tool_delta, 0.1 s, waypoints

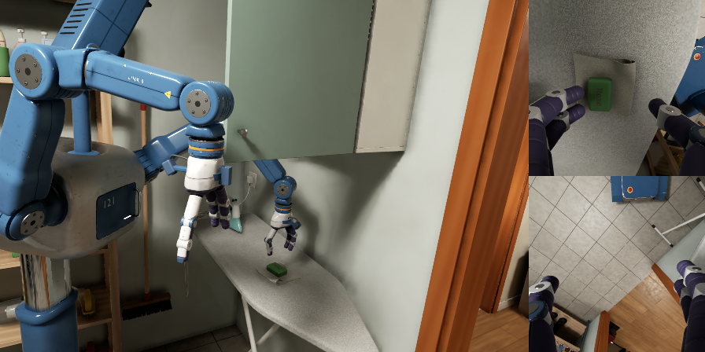R -90 277 594, 0 100 0, 29 0 96, 126, tips 0 -75 146, 12 74 147, -12 74 147. L 95 588 1190, -1 100 1, -78 0 -63, 71, tips 0 45 146, 12 -44 146, -12 -44 147. Camera 1601, 2 26 97, 100 -7 0

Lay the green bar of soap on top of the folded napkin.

R501501500500500500500 L508507492500501500501i500500500m500500500
